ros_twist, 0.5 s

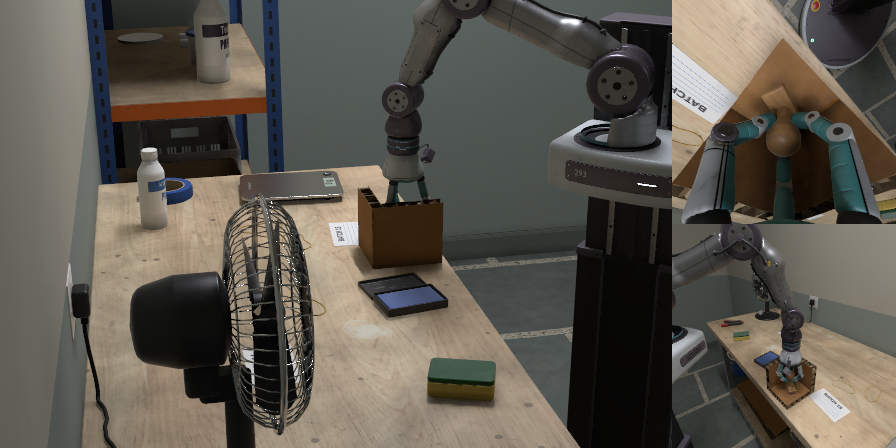R 152 -369 972, 0 0 -100, 53 85 0, 19, tips 0 -16 121, 13 8 121, -15 8 121. Camera 1832 664 1697, -76 -54 -35, -57 82 -2

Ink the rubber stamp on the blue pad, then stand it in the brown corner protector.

twist: {linear: {x: 0.000, y: 0.001, z: -0.004}, angular: {x: 0.00, y: 0.00, z: 0.00}}
gripper: {position: 0.028}
thumb: {thumb_x: 0.000, thumb_y: -0.020, thumb_z: 0.004}
index: {index_x: 0.022, index_y: 0.012, index_z: 0.005}
middle: {middle_x: -0.021, middle_y: 0.013, middle_z: 0.006}
